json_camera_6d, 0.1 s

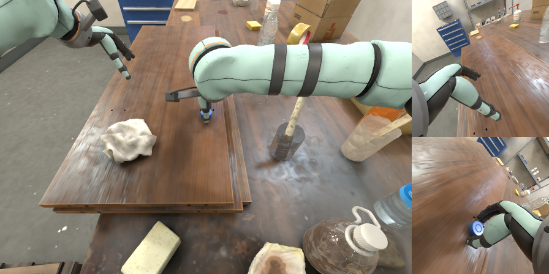R 0 -66 479, -1 65 76, -2 -76 65, 46, tips 13 10 104, 18 69 105, 3 69 105. L -191 -179 444, 41 52 75, 19 75 -63, 81, tips 13 10 103, 17 -87 105, 3 -90 105. Camera 384, 1 -64 -77
{"right": {"position": [0.000, -0.066, 0.479], "rotation": [-1.000, 0.007, -0.018, -0.017, -0.764, 0.645], "gripper": 0.046, "thumb": [0.013, 0.010, 0.104], "index": [0.018, 0.069, 0.105], "middle": [0.003, 0.069, 0.105]}, "left": {"position": [-0.191, -0.179, 0.444], "rotation": [0.892, -0.401, -0.209, 0.191, 0.753, -0.630], "gripper": 0.081, "thumb": [0.013, 0.010, 0.103], "index": [0.017, -0.087, 0.105], "middle": [0.003, -0.090, 0.105]}}

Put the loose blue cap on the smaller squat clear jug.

{"right": {"position": [0.001, -0.065, 0.480], "rotation": [-1.000, 0.007, -0.017, -0.016, -0.761, 0.649], "gripper": 0.037, "thumb": [0.013, 0.017, 0.104], "index": [0.018, 0.062, 0.105], "middle": [0.004, 0.062, 0.105]}, "left": {"position": [-0.191, -0.179, 0.444], "rotation": [0.892, -0.401, -0.209, 0.191, 0.753, -0.630], "gripper": 0.081, "thumb": [0.013, 0.010, 0.104], "index": [0.017, -0.089, 0.105], "middle": [0.003, -0.090, 0.105]}}
